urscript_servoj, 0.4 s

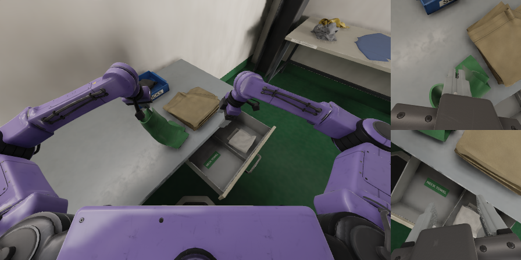R joints 85 49 96 108 -61 -94 -3, 497 -122 972, 9 25 -96, 100 -1 9, 70. L joints 85 59 104 118 -76 -107 100, 528 219 1028, 42 4 -91, 14 -99 2, 3. Torso joints 752. Base. Head 0 57. Camera 119 0 1454, 54 0 -84, 0 -100 0
servoj([1.4873, 0.8529, 1.6825, 1.8929, -1.0682, -1.6413, -0.0478]) # right
rq_move(66) # right
servoj([1.4898, 1.0210, 1.8067, 2.0534, -1.3236, -1.8719, 1.7436]) # left
rq_move(246) # left
set_torso([0.752])
set_base([0.000, 0.000, 0.0000])
set_head([0.0003, 1.0002])

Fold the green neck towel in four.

servoj([1.4867, 0.8545, 1.6825, 1.8953, -1.0695, -1.6402, -0.0474]) # right
servoj([1.4964, 1.0196, 1.8097, 2.0557, -1.3111, -1.8822, 1.7459]) # left
rq_move(253) # left
set_base([0.000, 0.000, 0.0005])
